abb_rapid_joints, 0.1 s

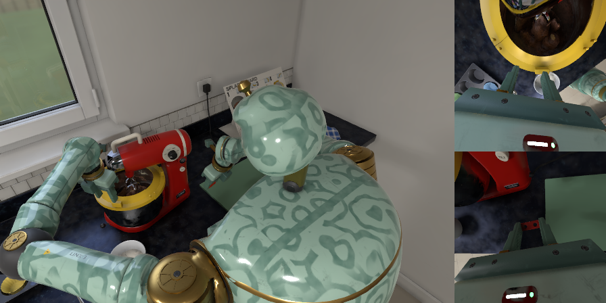R joints 68 36 -77 119 84 -108 -78, 447 -110 164, 40 7 -91, 19 -98 1, 35. L joints 87 40 -82 84 117 -101 18, 549 220 224, 13 -12 -98, -83 -55 -5, 46. Torso joints 458. Base. Camera -191 335 899, 62 -50 -61, -63 -78 0
T_ROB_R: MoveAbsJ [68.4,36.0,-77.1,119.2,84.0,-108.1,-77.7], vmax, fine, tool0;
T_ROB_R: g_MoveTo 34.9;
T_ROB_L: MoveAbsJ [87.5,40.4,-81.9,84.2,116.6,-101.0,17.9], vmax, fine, tool0;
T_ROB_L: g_MoveTo 45.7;
Set_torso [457.7];
Set_base [0.0,0.0,0.0];

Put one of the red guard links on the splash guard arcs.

T_ROB_R: MoveAbsJ [74.0,25.1,-78.6,113.8,89.4,-112.6,-72.5], vmax, fine, tool0;
T_ROB_R: g_MoveTo 0.0;
T_ROB_L: MoveAbsJ [85.6,37.7,-77.9,74.9,117.1,-102.6,-3.7], vmax, fine, tool0;
Set_base [0.0,0.1,0.0];
